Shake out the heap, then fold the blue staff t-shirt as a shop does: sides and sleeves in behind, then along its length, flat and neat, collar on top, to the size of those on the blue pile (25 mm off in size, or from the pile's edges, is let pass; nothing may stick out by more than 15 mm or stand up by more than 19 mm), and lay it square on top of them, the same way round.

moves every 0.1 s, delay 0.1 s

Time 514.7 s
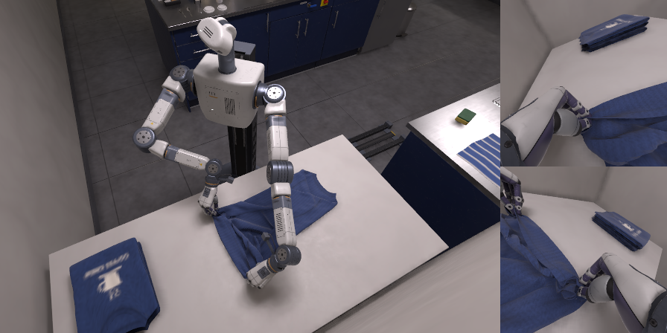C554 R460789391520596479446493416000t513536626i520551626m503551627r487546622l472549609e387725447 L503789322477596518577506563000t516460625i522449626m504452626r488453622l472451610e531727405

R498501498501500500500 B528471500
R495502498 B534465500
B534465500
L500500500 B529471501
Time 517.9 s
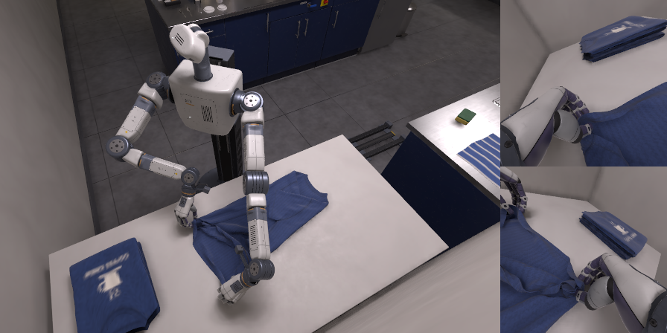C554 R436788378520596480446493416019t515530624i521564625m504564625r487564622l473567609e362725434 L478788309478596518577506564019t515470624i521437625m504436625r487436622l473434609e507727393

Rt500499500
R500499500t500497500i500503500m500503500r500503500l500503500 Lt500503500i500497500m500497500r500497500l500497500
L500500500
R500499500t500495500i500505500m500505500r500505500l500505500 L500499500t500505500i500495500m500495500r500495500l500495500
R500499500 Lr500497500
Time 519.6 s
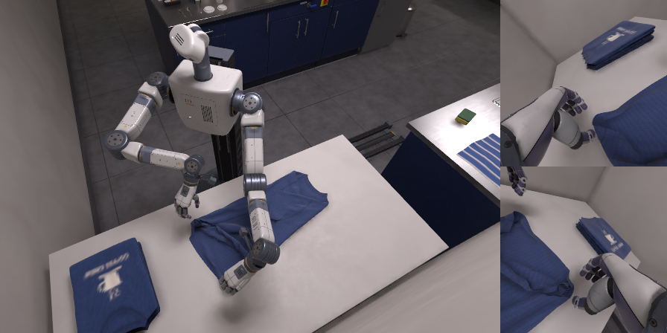C554 R440766383507599493447498416042t515518625i521576626m504576625r487576622l472578609e369711428 L486766313488599503581508557042t515482624i521425625m504424625r487424622l472422609e507743400

R517489512505501505500 L521490509495503497500
R510494508503500503500e516493495 L513494505497502498500
R504498503 L505498502
hold
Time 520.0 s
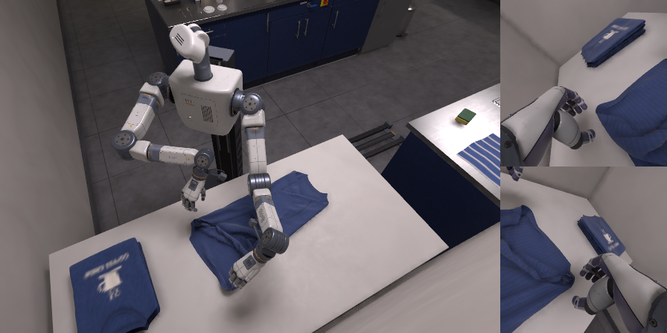C554 R446761388500600500446500416042t515518625i521576626m504576625r487576622l472578609e378708425 L495761316492600495584509553042t515482624i521425625m504424625r487424622l472422609e511746402

R499501500501500500500
R500500500
hold
R502500500 L502500500
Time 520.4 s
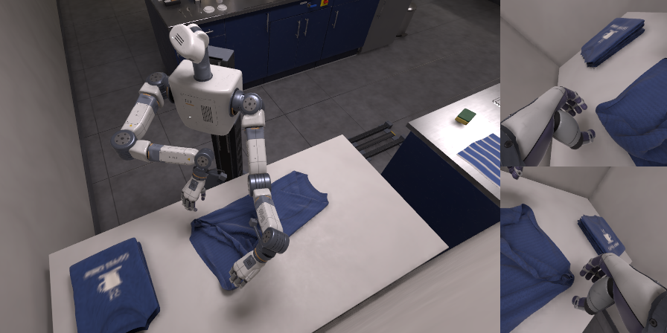C554 R446761388500600500446500416042t515518625i521576626m504576625r487576622l472578609e378707425 L495761316493600495584509553042t515482624i521425625m504424625r487424622l472422609e511746402

R503500501 L503500501 B502498500
R506500503 L506500503 B504495500
R508500504 L508500504 B507493500
R510500505 L510500505 B509492500
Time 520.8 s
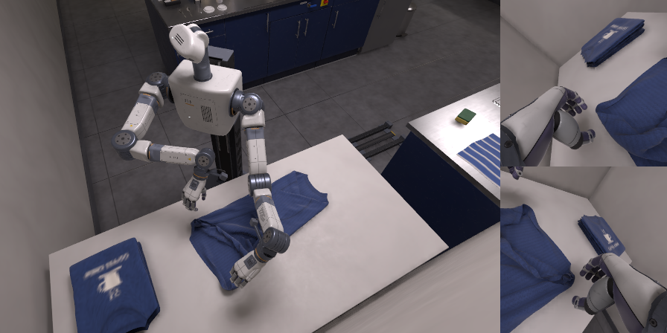C554 R446761388500600500447500415042t515518625i521576626m504576625r487576622l472578609e378708424 L495761317493600495584509553042t515482624i521425625m504424625r487424622l472422609e511747402

R512501505 L513501505 B509490499
R514501506 L514501506 B509490499
R512500506 L512499507 B509491500
R512499506 L512500506 B508492500
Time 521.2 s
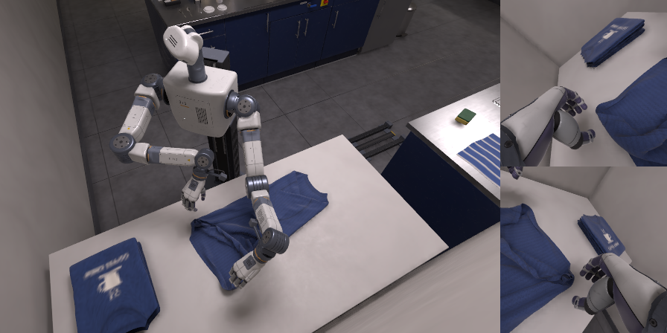C554 R446761388500600500446500416042t515518625i521576626m504576625r487576622l472578609e377708421 L494761316493600495584509553042t515482624i521425625m504424625r487424622l472422609e508748401

R510500504 L510500504 B507494500
R507500503 L507500503 B505495500
R504500502 L504500502
R502500502 L503500502500499500500 B500500499
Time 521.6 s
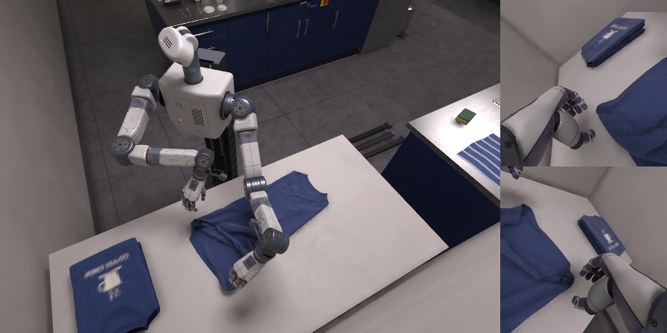C554 R446761388500600500446500416042t515518625i521576626m504576625r487576622l472578609e377709419 L495761316493600495584509553042t515482624i521425625m504424625r487424622l472422609e507749400

R505500501500499500500 L507500502 B500500496
R508500499500498500500 L513500503500498500500 B500500492
R510500499500498500500 L516500504500498500500 B500500489
R512500499500497500500 L519500505500497500500 B500500485
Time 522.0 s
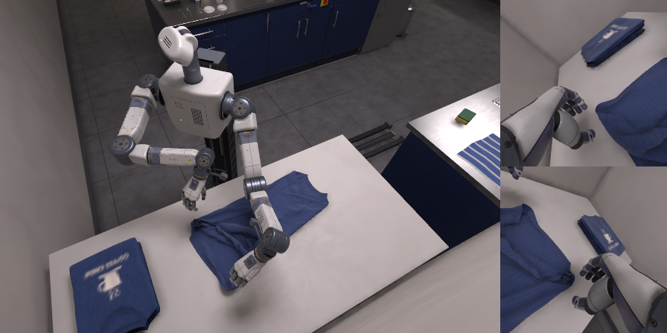C554 R446761388500600500446500416042t515518625i521576626m504576625r487576622l472578609e377709419 L495761316493600495584509553042t515482624i521425625m504424625r487424622l472422609e507750400

R515500501500496500500 L524500507500496500500 B500500483
R516500500500496500500 L528500507500495500500 B500500480
R517500500500496500500e514496498 L529500507500496500500 B500500480
R518500500500495500500 L529500508500496500500 B500500479
